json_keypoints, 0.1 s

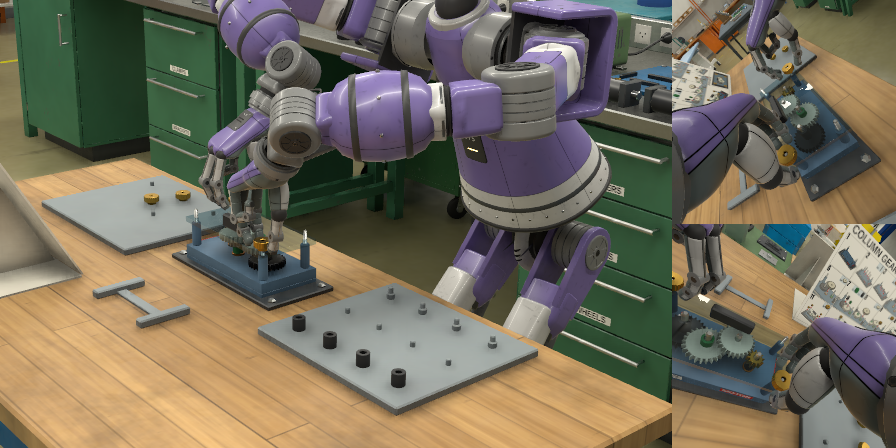R 476 -86 92, 0 -1 -100, 98 -20 0, 33, tips 14 23 124, 24 71 125, 6 71 125, -10 42 60. L 551 91 92, 1 1 -100, 4 100 1, 32, tips 15 -23 124, 24 -70 125, 6 -70 125, -10 -42 60. Base. Camera 1408 1310 662, -59 -73 -34, -78 63 1
{"right": {"points": [475.9, -84.5, 212.5, 449.8, -80.2, 92.5, 501.6, -90.9, 92.5], "thumb": [14.4, 23.2, 123.8], "index": [23.8, 70.8, 125.0], "middle": [6.1, 71.2, 124.8], "ring": [-9.9, 41.7, 60.2]}, "left": {"points": [550.3, 89.3, 212.3, 552.1, 116.7, 92.5, 550.1, 64.5, 92.0], "thumb": [15.3, -23.1, 124.3], "index": [24.3, -70.4, 125.3], "middle": [5.6, -70.5, 125.0], "ring": [-10.2, -41.8, 59.8]}, "base": [0.0, 0.0, 0.000]}

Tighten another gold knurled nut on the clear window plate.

{"right": {"points": [474.8, -85.2, 212.5, 449.3, -92.3, 92.5, 500.9, -80.2, 92.5], "thumb": [14.5, 22.6, 123.8], "index": [24.0, 71.4, 124.8], "middle": [6.6, 70.6, 124.8], "ring": [-9.9, 40.4, 64.6]}, "left": {"points": [550.6, 90.4, 213.3, 540.5, 114.9, 93.2, 561.6, 66.0, 93.3], "thumb": [15.4, -22.0, 123.7], "index": [23.4, -70.6, 125.4], "middle": [6.6, -70.7, 125.0], "ring": [-10.2, -41.0, 64.3]}, "base": [0.0, -0.1, 0.000]}
